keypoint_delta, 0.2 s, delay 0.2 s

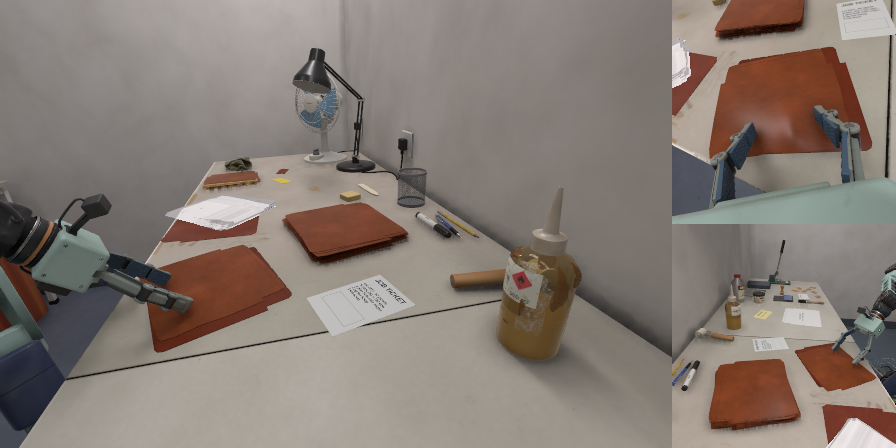R -299 305 466, 51 72 47, 67 1 -74, 99. Camera 330, -2 39 92, 100 5 0

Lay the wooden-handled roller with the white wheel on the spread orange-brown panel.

R500498500496500503503500497
